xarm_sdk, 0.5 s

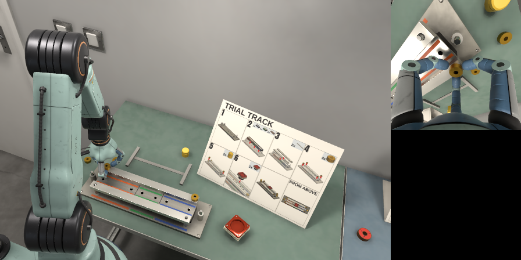R 324 114 55, 0 1 -100, 95 33 1, 29, tips 0 -23 133, 19 11 132, -19 12 132. Base. Camera -270 -376 1011, 67 20 -71, 34 -94 6
arm.set_servo_cartesian([323.7, 113.8, 55.2, 179.7, -0.2, 109.0])
arm.set_gripper_position(173)
arm.move_thumb(0.0, -23.1, 132.8)
arm.move_index(19.4, 10.8, 132.3)
arm.move_middle(-18.7, 11.7, 132.1)
base.move(0.0, 0.0, 0.0)

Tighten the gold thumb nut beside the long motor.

arm.set_servo_cartesian([324.2, 113.4, 55.0, 179.8, -0.2, 166.6])
arm.set_gripper_position(178)
arm.move_thumb(0.0, -22.3, 132.1)
arm.move_index(19.4, 11.7, 132.3)
arm.move_middle(-19.3, 12.4, 132.4)
base.move(-0.5, 0.1, 0.0)
